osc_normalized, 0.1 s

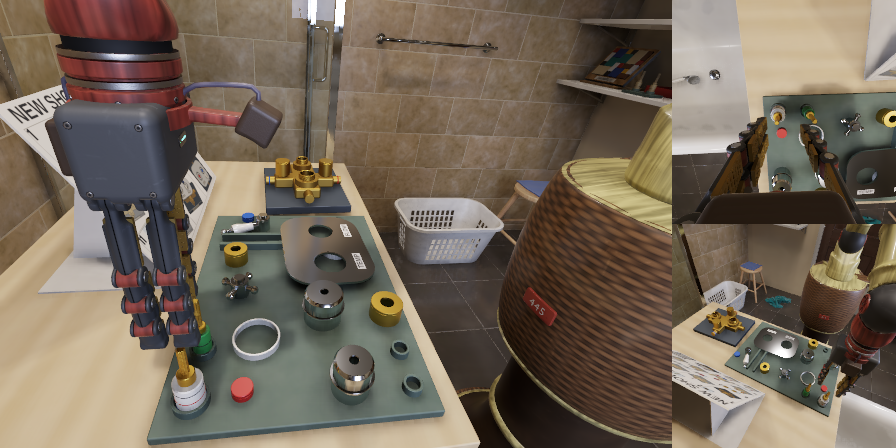R 704 61 145, 0 -1 -100, -7 -100 1, 47. Camera 631 310 372, -23 -83 -51, -97 22 8

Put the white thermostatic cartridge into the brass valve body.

[0.004, 0.018, -0.080, 0.000, 0.000, 0.000, 0.36]
